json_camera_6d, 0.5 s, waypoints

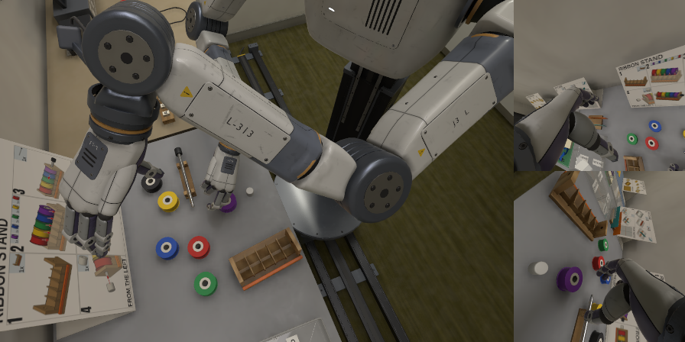R -116 52 814, -51 43 75, 5 88 -47, 72, tips 15 3 125, 24 90 125, 6 91 125, -10 40 66, -21 40 59. L -183 43 413, 4 47 88, 65 -68 34, 96, tips 15 12 123, 21 -106 124, 4 -106 125, -13 -107 122, -28 -104 102. Base. Camera 814, -4 -47 -88
{"right": {"position": [-0.116, 0.052, 0.814], "rotation": [0.861, 0.203, 0.467, 0.048, 0.881, -0.471], "gripper": 0.072, "thumb": [0.015, 0.003, 0.125], "index": [0.024, 0.090, 0.125], "middle": [0.006, 0.091, 0.125], "ring": [-0.010, 0.040, 0.066], "little": [-0.021, 0.040, 0.059]}, "left": {"position": [-0.183, 0.043, 0.413], "rotation": [-0.762, -0.557, 0.331, 0.646, -0.684, 0.339], "gripper": 0.096, "thumb": [0.015, 0.012, 0.123], "index": [0.021, -0.106, 0.124], "middle": [0.004, -0.106, 0.125], "ring": [-0.013, -0.107, 0.122], "little": [-0.028, -0.104, 0.102]}, "base": [0.000, 0.000, 0.000]}

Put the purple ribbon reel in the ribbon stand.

{"right": {"position": [-0.085, 0.062, 0.815], "rotation": [0.704, 0.253, 0.664, 0.132, 0.872, -0.472], "gripper": 0.072, "thumb": [0.015, 0.003, 0.125], "index": [0.024, 0.090, 0.125], "middle": [0.006, 0.091, 0.125], "ring": [-0.010, 0.040, 0.066], "little": [-0.021, 0.040, 0.059]}, "left": {"position": [-0.183, 0.043, 0.413], "rotation": [-0.762, -0.557, 0.331, 0.647, -0.683, 0.340], "gripper": 0.096, "thumb": [0.015, 0.012, 0.123], "index": [0.021, -0.106, 0.124], "middle": [0.004, -0.106, 0.125], "ring": [-0.013, -0.107, 0.122], "little": [-0.028, -0.104, 0.102]}, "base": [0.000, 0.000, 0.000]}
